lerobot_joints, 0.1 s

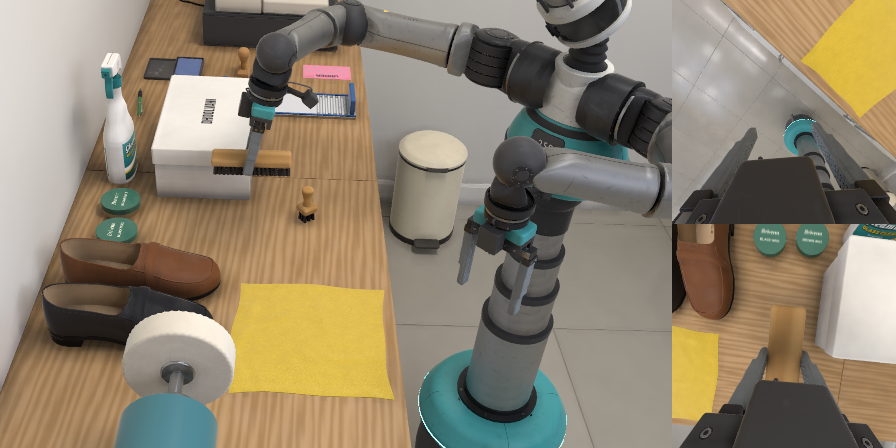R joints 97 69 -89 89 82 -93 63, 442 -409 154, 15 -14 -98, -70 -72 0, 44. L joints 104 35 -91 84 -79 98 -130, 459 140 201, 0 0 -100, 0 -100 0, 80. Torso joints 282. Camera 1314 557 999, -61 -52 -60, -68 73 7
{"right_j1.pos": 96.8, "right_j2.pos": 69.2, "right_j3.pos": -88.6, "right_j4.pos": 88.9, "right_j5.pos": 81.8, "right_j6.pos": -92.6, "right_j7.pos": 63.1, "right_grip.pos": 55, "left_j1.pos": 104.1, "left_j2.pos": 35.3, "left_j3.pos": -91.0, "left_j4.pos": 84.5, "left_j5.pos": -79.1, "left_j6.pos": 98.2, "left_j7.pos": -130.2, "left_grip.pos": 100, "t1.pos": 282.3}

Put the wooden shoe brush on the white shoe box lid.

{"right_j1.pos": 101.2, "right_j2.pos": 71.6, "right_j3.pos": -90.1, "right_j4.pos": 81.9, "right_j5.pos": 82.3, "right_j6.pos": -94.1, "right_j7.pos": 53.3, "right_grip.pos": 37, "left_j1.pos": 104.4, "left_j2.pos": 35.2, "left_j3.pos": -90.9, "left_j4.pos": 84.2, "left_j5.pos": -78.9, "left_j6.pos": 98.5, "left_j7.pos": -130.2, "left_grip.pos": 100, "t1.pos": 279.1}
